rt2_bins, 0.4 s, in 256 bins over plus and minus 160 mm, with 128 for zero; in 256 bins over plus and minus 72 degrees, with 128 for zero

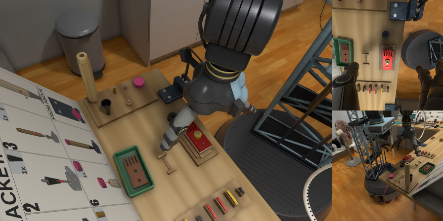R 441 -287 95, 0 0 -100, -93 37 0, 152, tips 0 -91 176, 30 123 159, 0 90 178, -30 121 160. Camera 744 -207 578, -49 -28 -83, -58 81 7

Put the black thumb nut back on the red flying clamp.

0 127 122 128 128 128 128 12 128 136 128 128 128 128 128 121 128 128 128 128
